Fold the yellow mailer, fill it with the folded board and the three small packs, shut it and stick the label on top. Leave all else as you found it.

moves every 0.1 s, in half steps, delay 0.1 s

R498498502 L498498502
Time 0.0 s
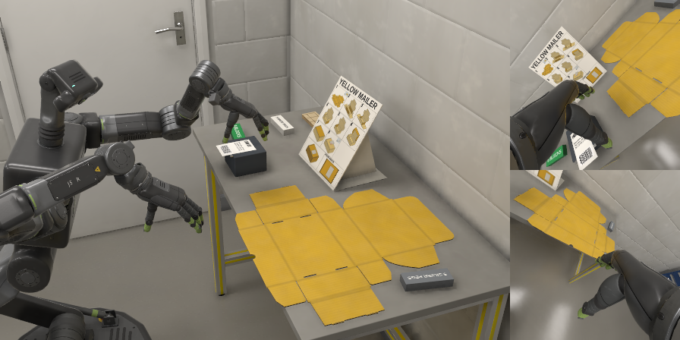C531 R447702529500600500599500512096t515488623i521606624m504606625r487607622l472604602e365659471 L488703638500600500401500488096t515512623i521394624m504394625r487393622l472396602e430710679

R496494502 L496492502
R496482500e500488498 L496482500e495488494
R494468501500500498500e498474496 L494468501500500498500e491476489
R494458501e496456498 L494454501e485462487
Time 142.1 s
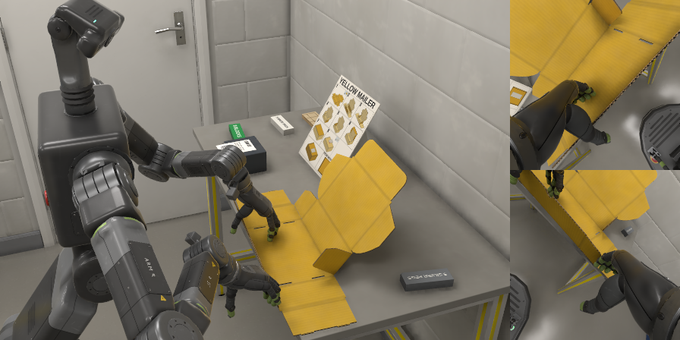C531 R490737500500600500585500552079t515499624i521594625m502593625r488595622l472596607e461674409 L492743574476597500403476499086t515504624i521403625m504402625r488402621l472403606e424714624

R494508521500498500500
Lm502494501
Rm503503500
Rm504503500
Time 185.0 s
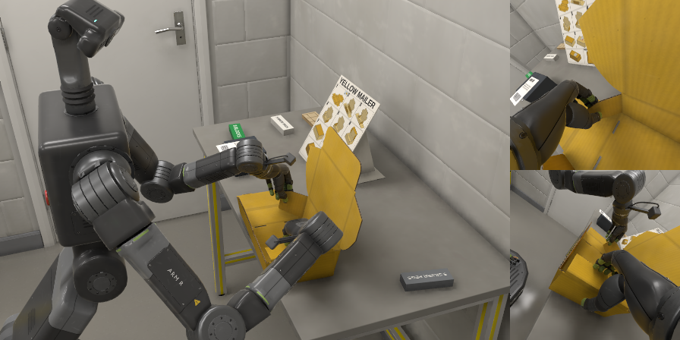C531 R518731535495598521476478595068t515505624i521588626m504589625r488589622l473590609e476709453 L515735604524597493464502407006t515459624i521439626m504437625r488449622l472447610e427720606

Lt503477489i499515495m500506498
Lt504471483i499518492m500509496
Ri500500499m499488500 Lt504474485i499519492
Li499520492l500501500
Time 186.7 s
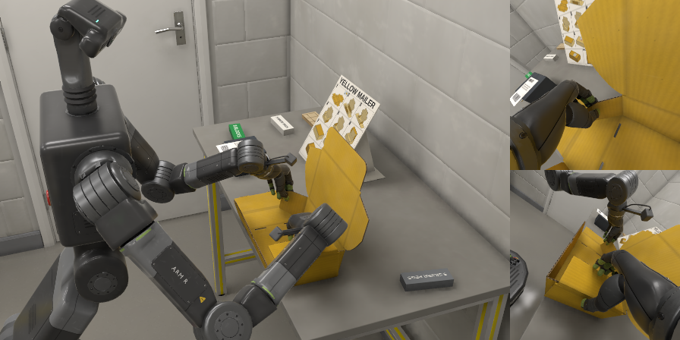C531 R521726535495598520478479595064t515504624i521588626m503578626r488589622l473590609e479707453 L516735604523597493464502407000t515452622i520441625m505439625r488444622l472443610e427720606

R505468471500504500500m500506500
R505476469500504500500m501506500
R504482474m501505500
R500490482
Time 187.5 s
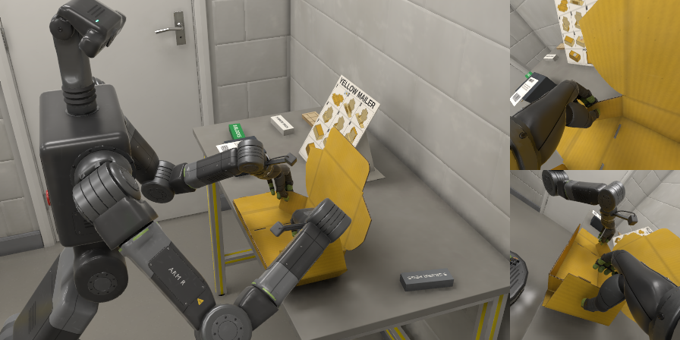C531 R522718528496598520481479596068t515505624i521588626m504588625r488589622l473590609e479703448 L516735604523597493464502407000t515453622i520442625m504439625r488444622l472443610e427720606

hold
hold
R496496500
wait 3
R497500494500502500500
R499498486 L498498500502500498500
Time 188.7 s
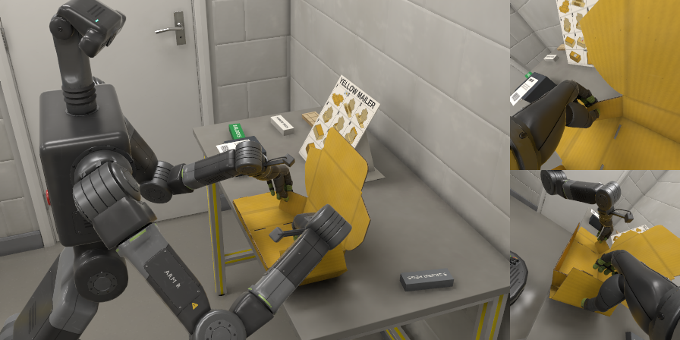C531 R522718522496598521484478596068t515505624i521588626m504588625r488589622l473590609e477704445 L515735604526596494464504407000t515452622i520442625m504439625r488444622l472443610e426721607

R506490437504510500500 L492504499503500488500
R506486437506510499500 L492506499503498488500
R504480437506508501500 L492506501501498488500
R502472440504506502500 L492508501501500488500
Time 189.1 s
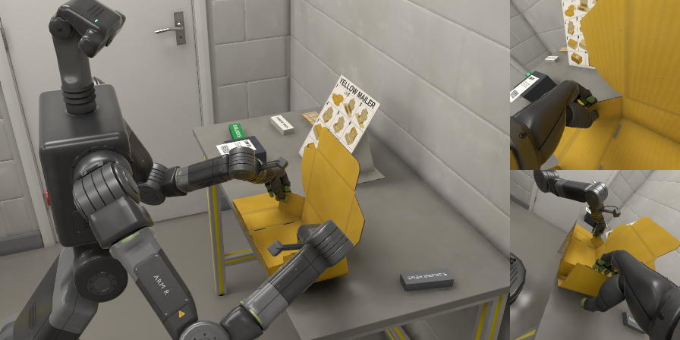C531 R524716509498597525492475596068t515505624i521588626m504589626r488589622l473590609e472702436 L514736603534594496465509407000t514452622i520442625m504439624r488444622l472443610e421722607

R501466444504504500500e483486469 L494508501503500490500
R499462450506504499500 L494508501503500490500
R498464458504504502500 L494508501501500492500
R497468466504502502500 L496508502501500492500
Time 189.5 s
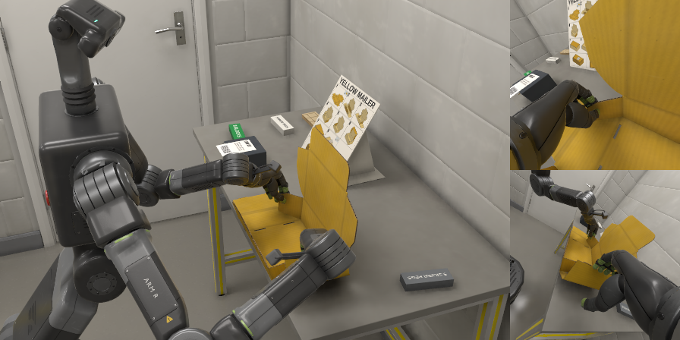C531 R524709498499596529495471595068t515505624i521588626m504589626r488589622l473590609e468699429 L513737603541591498466514407000t514452622i520442625m504439624r488444622l472443610e417724607

R498476478502502500500 L498506502
R499484486
hold
R500498500500500502500 Lt506478488m501511495
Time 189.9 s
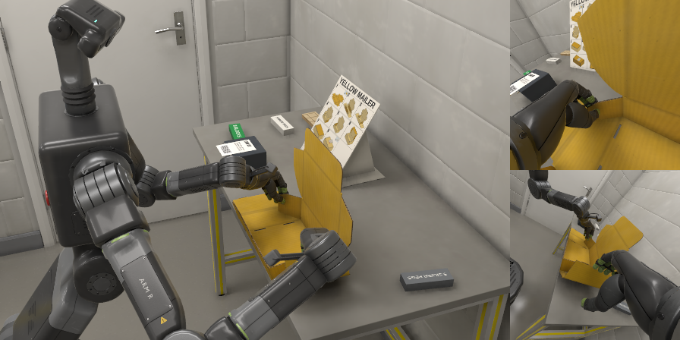C531 R524705493499595530496470595068t515505624i521588626m504589626r488589622l473590609e466696425 L513737603544590499466515407000t514452622i520442625m504439624r488444622l472443610e414724608

hold
hold
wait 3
R502498504
hold
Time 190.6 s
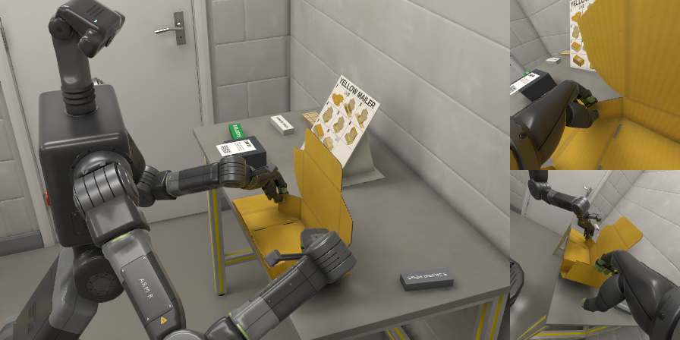C531 R524705493498595531496469595068t515505624i521588626m504589626r488589622l473590609e466696425 L513737603544590499466515407000t514453622i520442625m504439624r488444622l472443610e414724608

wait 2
L500504500
L500508500
L500510502
L500512502500500500500
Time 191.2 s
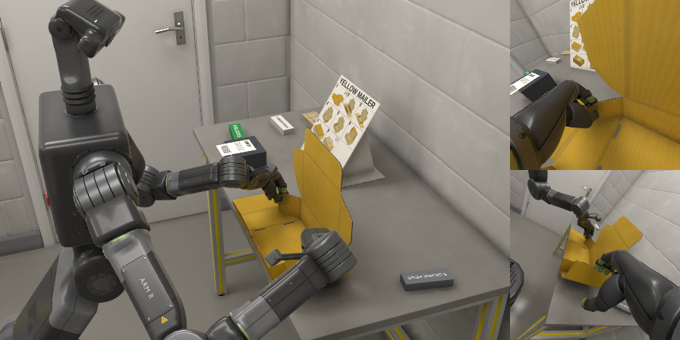C531 R524705494498595531496469595068t515505624i521588626m504589626r488589622l473590609e466696425 L513737603544590499466515407000t514452622i520442625m504439624r488444622l472443610e414724608

hold
L500510500
hold
Lt506479489i500520491m500512494
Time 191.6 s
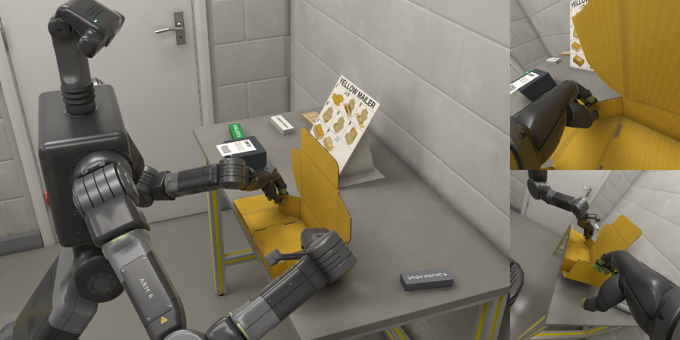C531 R524705494498595531496469595068t515505624i521588626m504589626r488589622l473590609e466696425 L513738603545589499466516407000t515452622i520442625m504439624r488444622l472443610e414724608

hold
L502510500i496518492
Lt503478488i491515493
hold
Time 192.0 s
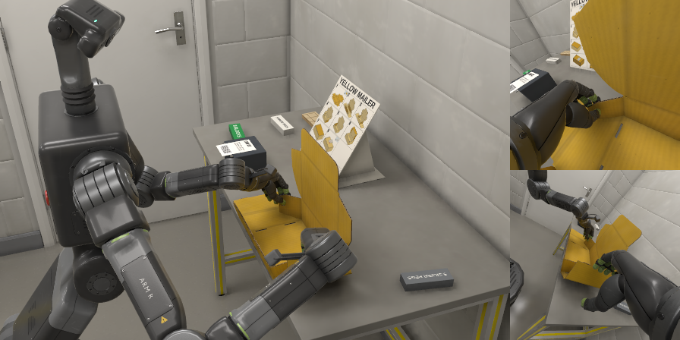C531 R524705494498595531496469595068t515505624i521588626m504589626r488589622l473590609e466696425 L513738603545589499466516407000t515453622i523442625m503439624r488444622l472443610e414725608

R500496504 L498512504t506479489i498519491
R499492508504498498500
R499486514510496495500e498496496 L498514504498498502500
R498478520515494493500e497492490
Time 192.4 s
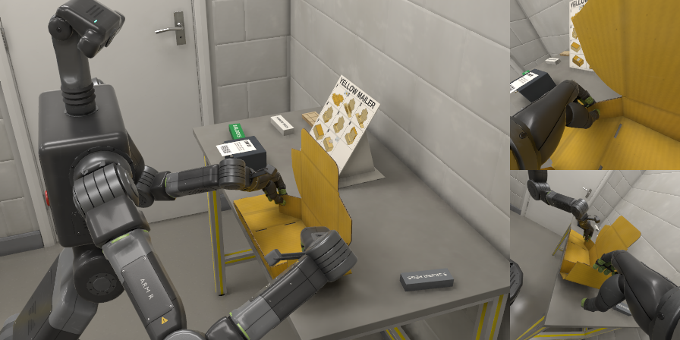C531 R524704494499595532495468595068t515505624i521588626m504589626r488589622l473590609e466696425 L513738603545589499466516407000t514453622i516442624m503439624r488444622l472443610e414724608

R498470524519494490500e497486486
R497462528523494490500e496486484 Li504520491
R497454532527494487500e496482482
R495446535533494487500e496480480
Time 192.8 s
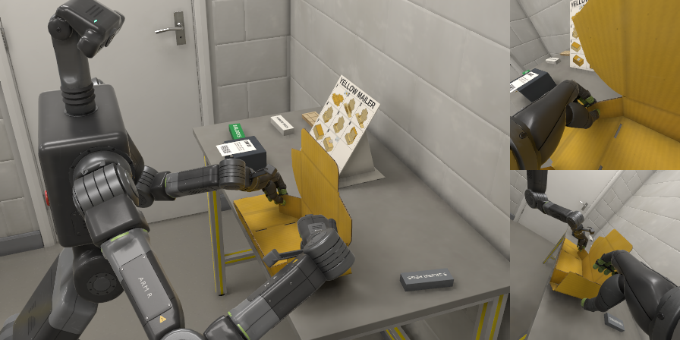C531 R523698499504589545489455589068t515505624i521588626m504589626r488589622l473590609e466694423 L513738603545589499466516407000t515453622i520442625m503439624r488444622l472443610e414724608

R497438534537496486500e494476478 Lt503479490i499519492
R499432534541500488500e494472476
R503428532543504488500e494470476
R511426527541508490500e494468476 Lt503479489i494517492
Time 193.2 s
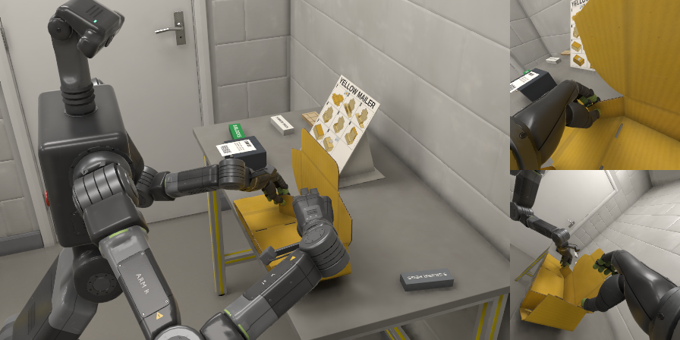C531 R523685507510574567482435574068t515505624i521588626m504589626r488589622l473590609e465689419 L513738603545589499466516407000t516453622i526443625m503439624r488444622l472443610e413725608

R518424522542514494500e494464474 L502514500
R526426516540522498500e492460475 L500514502
R535436507536530503500e490460475 Li498519491
R544446500531534507500e490460475
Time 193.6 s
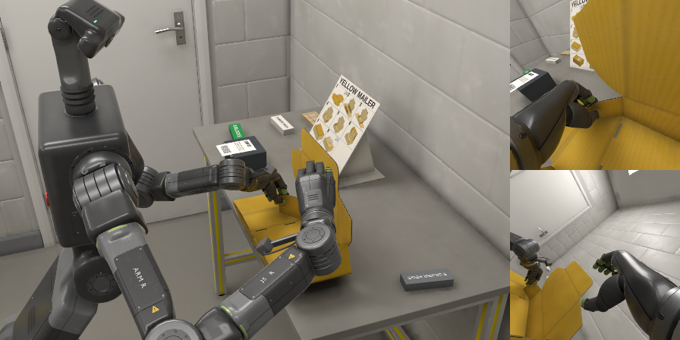C531 R527669510521552582487418555068t515505624i521588626m504589626r488589622l473590609e464682414 L513738603545589499466516407000t515453622i520442625m503439624r488444622l472443610e414725608

R558460493525540510500e490462479
R569474485519548510500e490468483 Lt506480490i503521491r500501500
R574492477511554509500e491478489
R576516473501558512500e491490493
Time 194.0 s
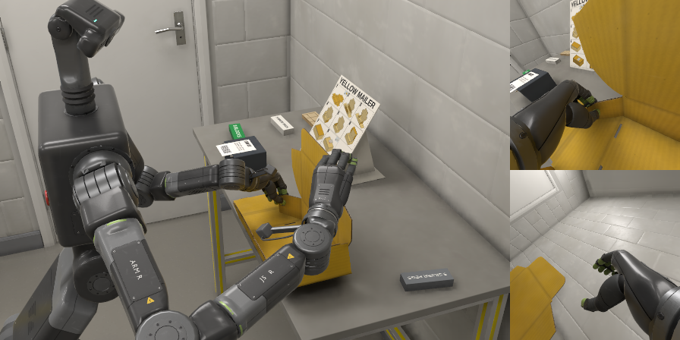C531 R539662508543541580507410542068t515505624i521588626m504589626r488589622l473590609e462673410 L513738603545589499466516407000t516453622i523443625m503439624r488444622l472443610e413724608

R573538467491556515500 Lt502479490i495517492
R563562466480552520500
R543580468470542525500e496506498 L502514500
R520592474463532530500e496506498 Lt503480490i498519491
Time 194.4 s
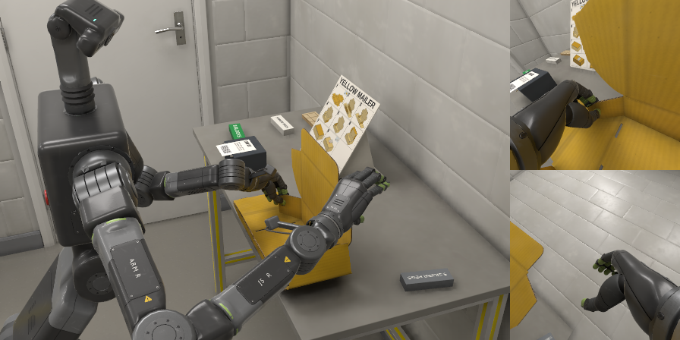C531 R553671500563553557532415542068t515505624i521588626m504589626r488589622l473590609e461672409 L513738603545589499466516407000t516453622i522442625m503438624r488445622l472443610e413724608

R496610480453518537500e496510500
R475612486451506539500l499501500e496508500
R457602492455494536500e496506500
R443594495457486536500e498504500
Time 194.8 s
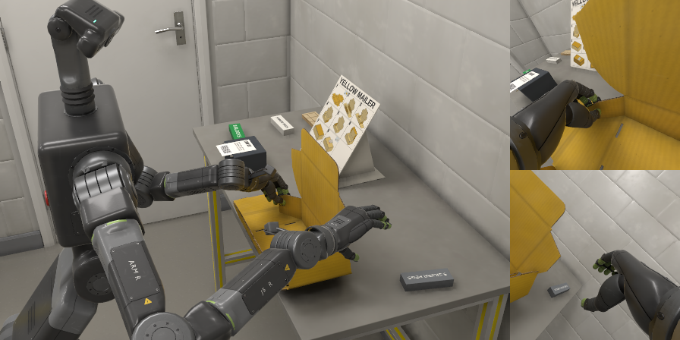C531 R550692495552579531555441559068t515505624i521588626m504589626r488589622l473590609e461674409 L513739603545589499467516407000t517453622i527444625m503439624r488445622l472443610e413725608

R434582498459478534500e498504500
R428568501465472531500e498504500
R426556503471468529500e498502502
R428546503476468526500e500504502 Li493519491m501513494
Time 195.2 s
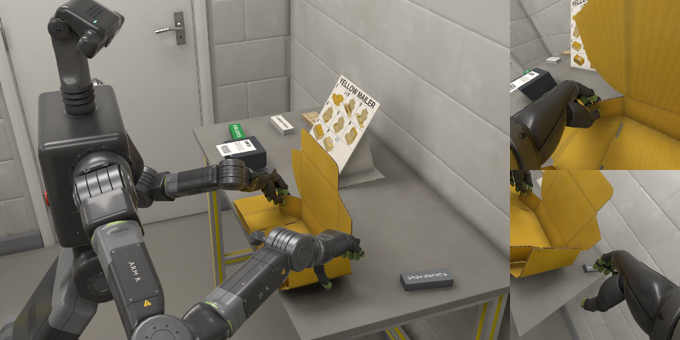C531 R536709493530594514553471580068t515505624i521588626m504589626r488589622l472591609e460675409 L513739603545589499467516407000t517453622i527444625m503439624r488445622l472443610e413725608

R436536504480470524500
R446526503486474519500e500504502
R458514504489478515500 Li491519490
R468512503493482511500
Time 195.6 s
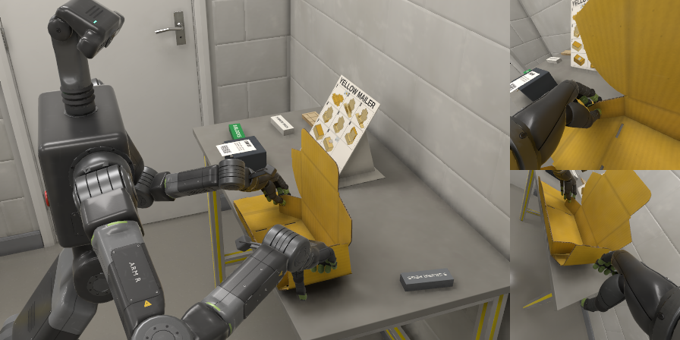C531 R523715493513599506539489591068t515505624i521588626m504589626r488589622l472591609e460676409 L513739603545589499467516407000t517453622i528444625m504439624r488445622l472443610e413725608

R480508502497488506500
R492502503 Lt505480490i502519491
hold
hold
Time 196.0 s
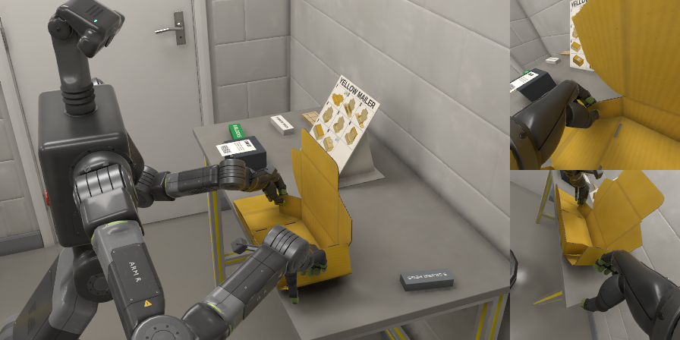C531 R519717493509599505533492594068t515505624i521588626m504589626r488589622l472591609e460675409 L513738603545589499466516407000t515453622i519442625m503439624r487445622l472443610e414724608

hold
R502500502
R500500504498500500500
R501500506
R497502512 Lt504481491i499520491
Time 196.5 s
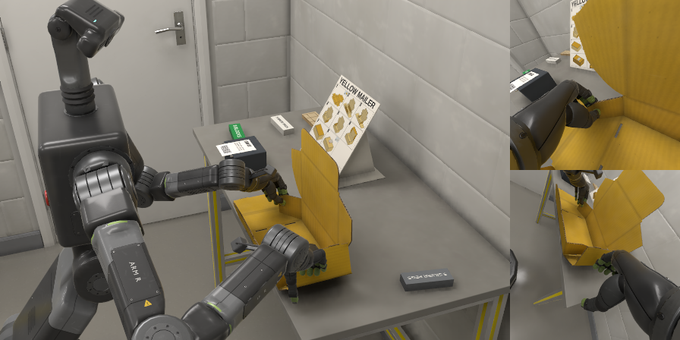C531 R519717493509599504533493594068t515505624i521588626m504589626r488589622l472591609e460675409 L513738603545589499466516407000t516453622i521442625m504439624r487445622l472443610e413725608

R496506518500500498500
R493508527
R489506535498500496500
R486502542498500496500
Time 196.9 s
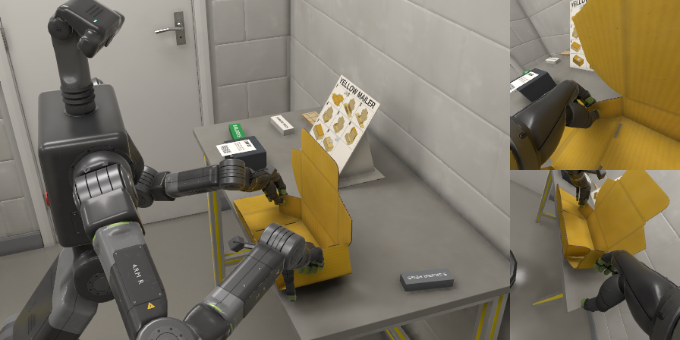C531 R517718497510599504533493594068t515505624i521588626m504589626r488589622l472591609e460678410 L513738603546589499466516407000t514453622i517442625m503439624r487445622l472443610e413724608

R484500544499500494500
R484500542503500492500
R484498542507500487500
R482496540509498487500
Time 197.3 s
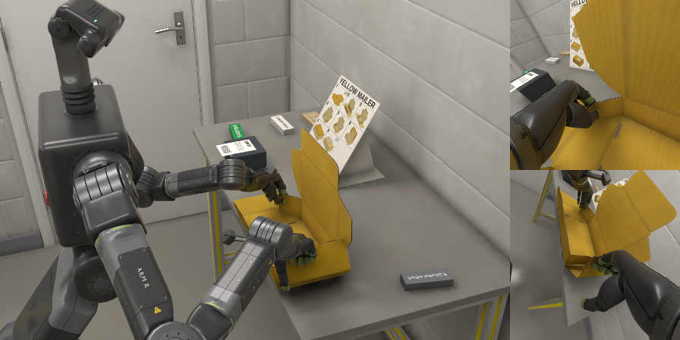C531 R514718505515599505532491594068t515505624i521588626m504589626r488589622l472591609e462683414 L513738603546589499466516407000t514453622i517442625m503439624r487445622l472443610e413724608

R482496540509498487500
R484498540509498487500i500501499e489534515
R486500542509498487500
R486500542509496487500 Lt504481491
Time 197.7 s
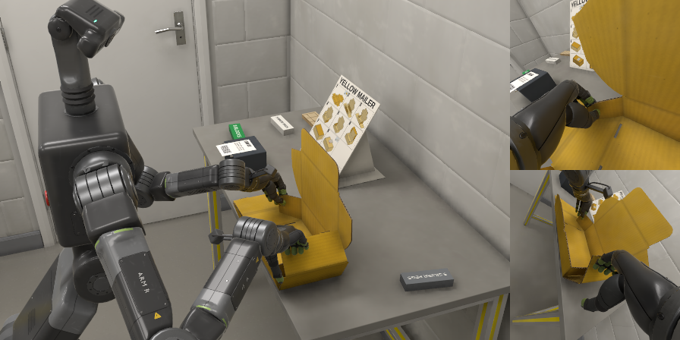C531 R511718512524596511530482594068t515505624i521588625m504589626r488589622l472591609e460689416 L513738603546589499466516407000t514453622i517442625m503439624r487445622l472443610e413725608

R486506540509496489500
R486510540509496489500
R485516538511496487500
R485520536511496487500
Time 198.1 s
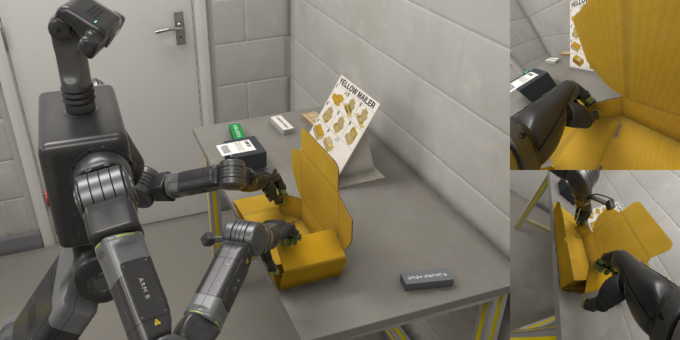C531 R508719520532593518526473593068t515505624i521588625m504589626r488589622l472591609e458696420 L513738603546589499466516407000t514453622i517442625m503439624r487445622l472443610e414725608

R485524534509496487500i501501501
R487526529507496489500
R486532523505496489500 Lt503481491i503521490m501513493
R486532519503496490500i500499500
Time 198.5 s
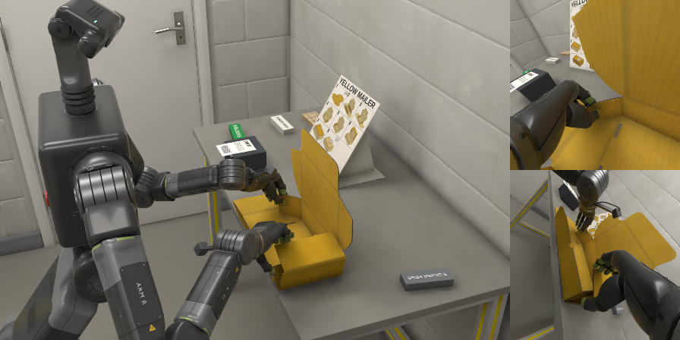C531 R505724526539589525520465592069t515505624i522589626m504589625r488589622l472591609e453702423 L513738603546589499466516407000t514453622i517442625m503439624r487445622l472443610e414725608

R490526521499500494500
R494518523498504498500 L498516504
R498512520m501498500
R501506514496504500500m501498500
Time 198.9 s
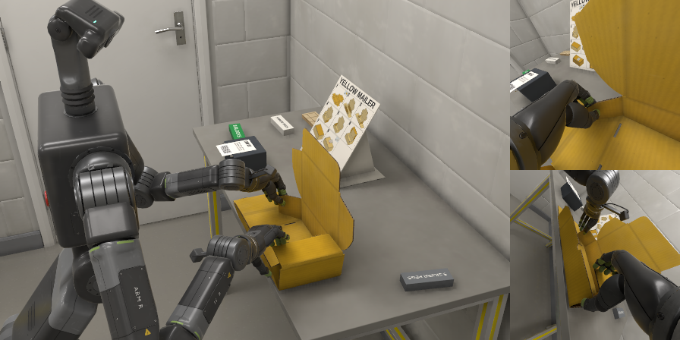C531 R503728530543587525520464591069t515505624i522589626m503589625r488589622l472591609e448707426 L513738603546589499466516407000t514453622i517442624m503439623r487445622l472443610e414725608

hold
R502504504
Rm502501501
hold
hold
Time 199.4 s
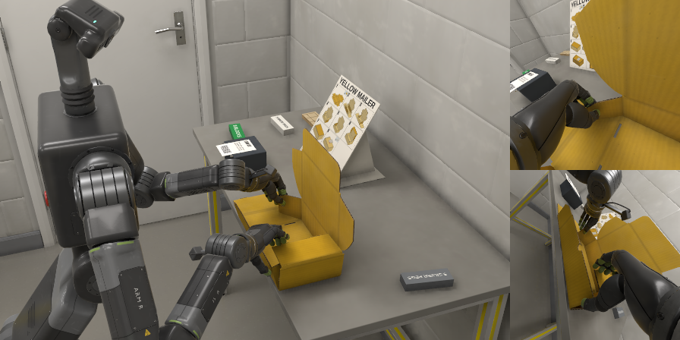C531 R503729531544587524521465591068t515505624i521589626m504587625r488589622l472591609e447710429 L513738603546589499466516407000t514453622i517442624m503439623r487445622l472443610e414725608

hold
Rm501502501 L500514504499500506500
L502510504
Rm501502500 L504506504497498508500
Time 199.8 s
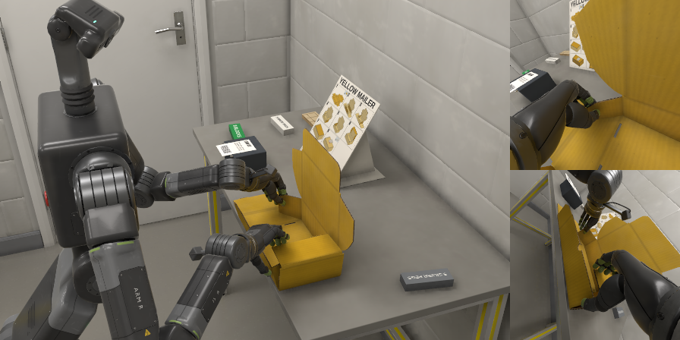C531 R503729531544587524521465591068t515505624i521589626m504588625r488589622l472591609e447710429 L513738603545589499466516407000t514453622i517442624m503439623r487445622l472443610e414725608

L504504502497498508500e514494501
Rm500502500 L506502501497500508500
L506500501e515492511
L506500501498500504500t504480490i503522490m501512494
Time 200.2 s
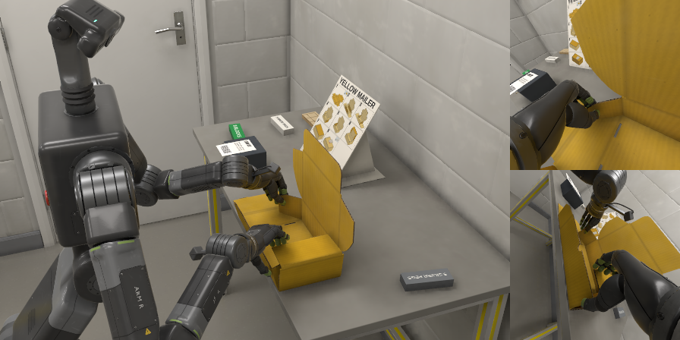C531 R503729531543587523521465591069t515505624i521589626m505589625r488589622l472591609e447709429 L514738603541591497465513407000t513454622i517443624m503439623r487444622l472443610e416724608

L504500502
Rm499500500
Rm499499500 Lt503479490i500519491
hold
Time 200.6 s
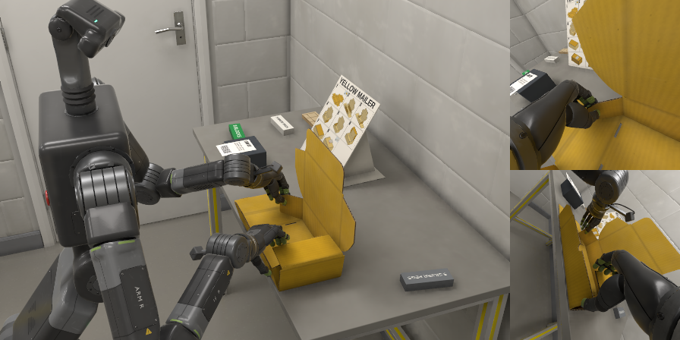C531 R503729531543587523521465591069t515505624i521589626m504590625r488589622l472591609e447709429 L514738603540592497465512407000t514454622i519443625m503440623r487445622l472443610e418723609

Li502521490m501511495
Rm500498500
R500500502500500502500t500495500i500505500m500504500r500505500l500505498
R500500500500500504500t500489500i500511500m501511500r500511500l500508496 Li500519491
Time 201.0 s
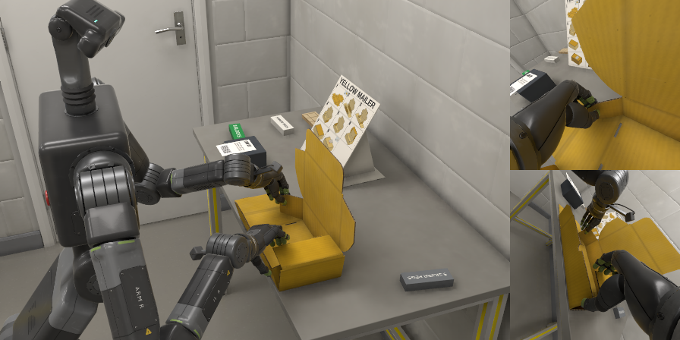C531 R503729531543587523521465591069t515505624i521589626m504589625r488589622l472591609e447709429 L514738603540592497465512407000t514454622i520443625m503440624r487445622l472443610e418723609

R498498498503498510500t500489500i499510500m501514500r500511500l500508496
R498496496504498518500m500508500l500506497 Li502520490
R497494494504496524500i500501500m500501500 Li503522489
R497496494505496530500
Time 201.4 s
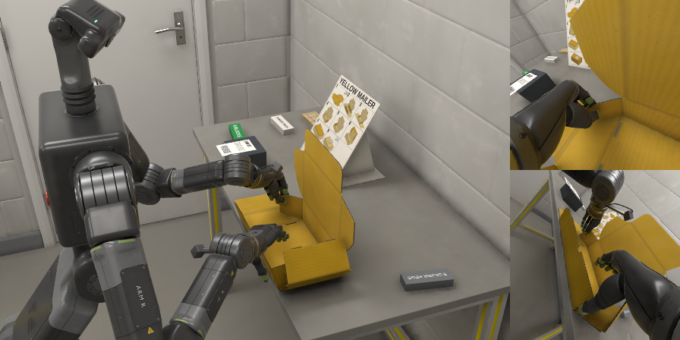C531 R503729530535590525523465591093t515493624i521600626m504602625r488601622l473597606e449708427 L514738603540592497465512407000t513454622i517443624m503440624r487445622l472443610e418723609

R499498492507496533500 Li501520490
R503498490507496535500 Lt503478489i498516493
R505496489507494535500
R507496489505492534500
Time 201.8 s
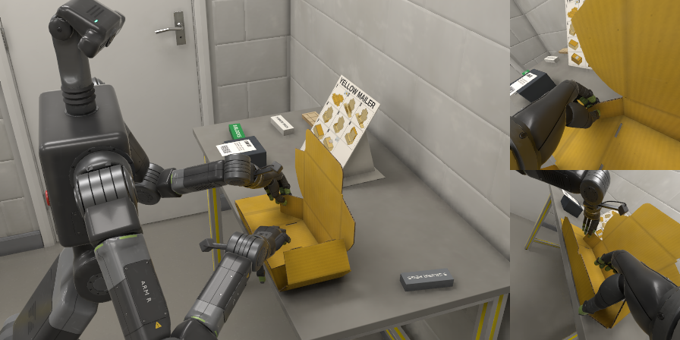C531 R502729528513594530528467590093t515493624i521600626m504601626r488601622l473597606e455702424 L514738603540592497465512407000t514454622i523444624m503440624r487445622l472443610e418723609

R509496489503488528500
R515496487501478514500
R521498486498468504500
R529500485498464500500
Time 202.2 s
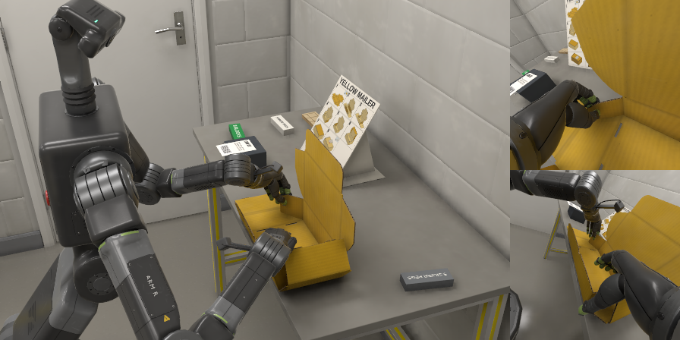C531 R504728526495595532522470593093t515493624i521600626m504601626r488601622l473597606e462697423 L514738603540592497465512407000t514454622i524444625m503440624r487445622l472443610e418723609

R533498487498464498500 Lt504478489i496515493
R533496491500466498500
R532496495500470498500 Li498517492
R530498501500476496500 Li500519491
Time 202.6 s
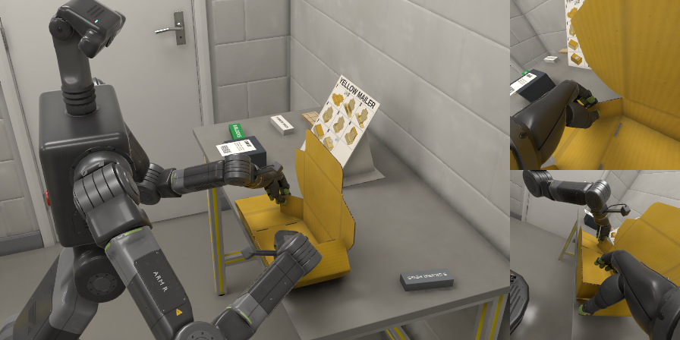C531 R510728523489595529499470595093t515493624i521600626m504601626r488601622l473597606e469696427 L515738603540592497465512407000t513454622i520443625m503440624r487445622l472443610e418723609

R531498505499480494500
R533498505499482494500 Lt505478489i494513494
R537498507499484494500 Li491510496m501512494
R541500508499484494500 Lt506478489i494513494
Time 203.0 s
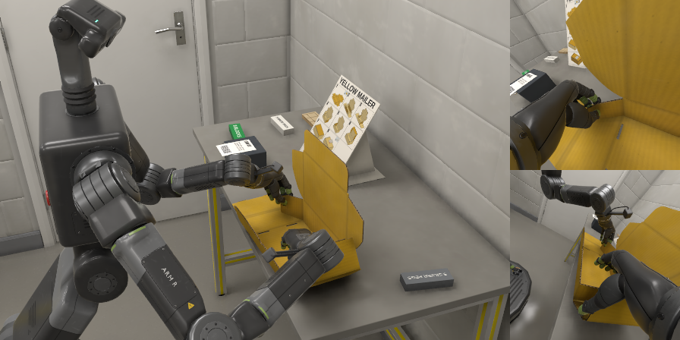C531 R516728523488595528484471594093t516493624i521600626m504601626r488601622l473597606e475697433 L515738603540592497465512407000t513454622i524444624m503439624r487445622l472443610e418723609

R541500512499484494500 Lt507478489i498518492
R537498513499486494500
R531498511499488494500 Li495516493
R523498508498492496500 Li492513494
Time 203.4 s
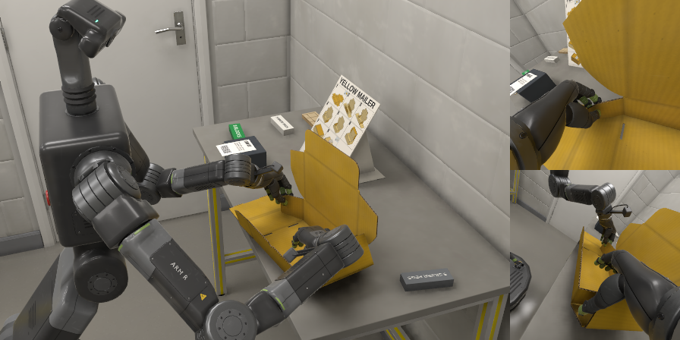C531 R525728525489596527473471592093t516493624i521600626m504601626r488601622l473597606e481697441 L515738603540592497465512407000t515455623i528445624m503440624r487445622l472443610e418723609

R513498505 Lt506477489i493515493
R504496502500498498500 Li497518492
R500496502 Li499519491
hold
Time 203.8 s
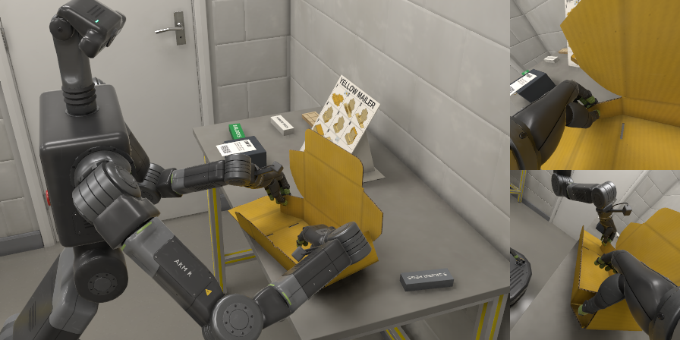C531 R527728526490596526470472591093t515493624i521600626m504601626r488601622l473597606e484696445 L515738603540592497465512407000t513454622i521444625m503440624r487445622l472443610e418723609

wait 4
R496498500
hold
R498498500 Lt508477488
hold
